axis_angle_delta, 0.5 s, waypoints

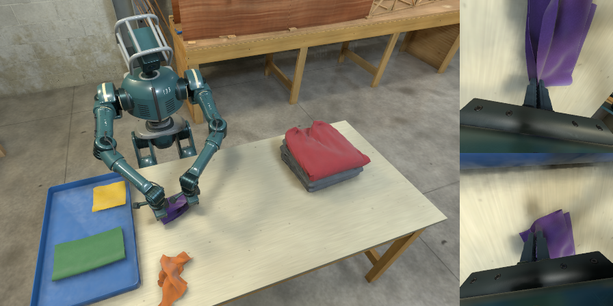R 549 -101 850, -24 -3 -97, -96 -11 24, 4. L 528 43 851, -24 -3 -97, -97 -11 24, 3. Base. Camera 1324 -34 1938, -67 24 -70, 33 94 0

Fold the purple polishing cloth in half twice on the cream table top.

right position: 0.3 0.5 -2.1; rotation: 0.24 -0.90 0.35 3.9; gripper: 0.0
left position: 0.1 0.5 -2.1; rotation: 0.28 -0.90 0.33 3.6; gripper: 0.0
base: 0.0 0.0 0.0
